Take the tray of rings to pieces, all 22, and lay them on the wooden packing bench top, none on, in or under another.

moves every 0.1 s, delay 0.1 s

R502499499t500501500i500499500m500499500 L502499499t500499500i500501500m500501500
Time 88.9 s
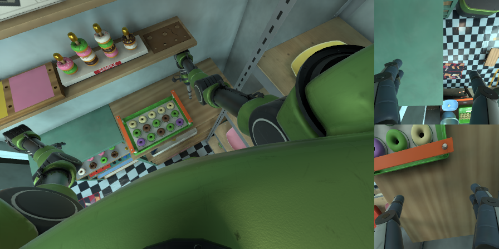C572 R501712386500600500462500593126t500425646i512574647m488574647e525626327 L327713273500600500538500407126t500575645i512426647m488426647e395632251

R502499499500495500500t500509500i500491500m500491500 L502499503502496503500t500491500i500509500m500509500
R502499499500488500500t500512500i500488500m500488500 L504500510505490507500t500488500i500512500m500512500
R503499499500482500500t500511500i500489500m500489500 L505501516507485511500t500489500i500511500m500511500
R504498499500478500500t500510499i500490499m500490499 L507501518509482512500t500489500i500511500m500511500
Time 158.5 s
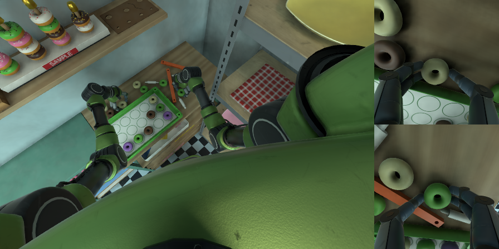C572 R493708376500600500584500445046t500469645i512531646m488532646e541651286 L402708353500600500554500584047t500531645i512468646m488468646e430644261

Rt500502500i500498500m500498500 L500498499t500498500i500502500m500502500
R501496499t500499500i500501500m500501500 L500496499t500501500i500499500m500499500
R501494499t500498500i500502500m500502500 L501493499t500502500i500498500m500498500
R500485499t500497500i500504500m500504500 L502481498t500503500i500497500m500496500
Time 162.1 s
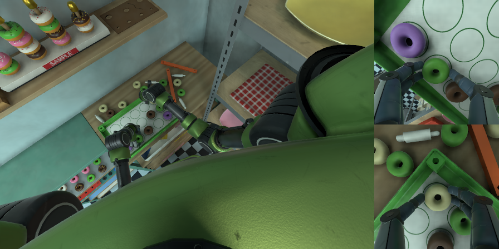C571 R449706362503593536600499495044t500470645i512529646m488533646e530650283 L433706299501600500506500600046t500531645i512468647m488468646e455649198

R501497499 L501495499
R501487499 L501486499
R501475507500500500500 L496475505
R501464520 L489466515
R501466537 L478468529
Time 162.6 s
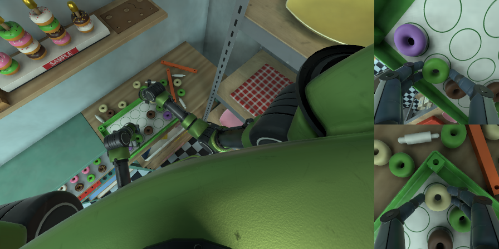C571 R449703362502593536600499495044t500470645i512528646m488533647e530650283 L433703299501600500506500600046t500531645i512468647m488468646e455649198

R502478554 L468479543
R501490559 L461490552
R501497555 L459497554
R501499546 L460498553
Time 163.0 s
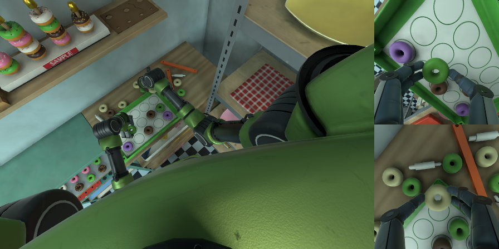C571 R449695377503593536600499495044t500470645i512528646m488533647e524646293 L424695311501600500506500600046t500531645i512468647m488468646e451653213

R502498539 L461499551
R502498536 L461498551
R502498536500500501500 L461498551
R502501537 L461499551
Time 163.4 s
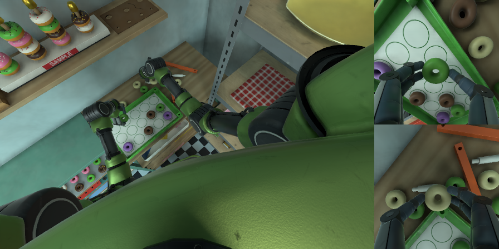C572 R450695391503593536600499495044t500470645i512528646m488533647e520641302 L410695328501600499506501600046t500531645i512468647m488468646e444653232

R501505537 L461499552
R501511531 L461500552
R501518522 L462500551
R501523512 L466508545501499501500
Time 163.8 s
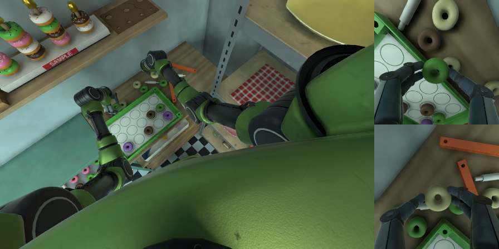C572 R450696403502594535600500495044t500470645i512528646m488533647e516634312 L397696345501600499506501600046t500531645i512468647m488468646e434648251

R502523505 L474521534
R501520501 L483531521
R501515499 L492533510
R501511499 L498525503
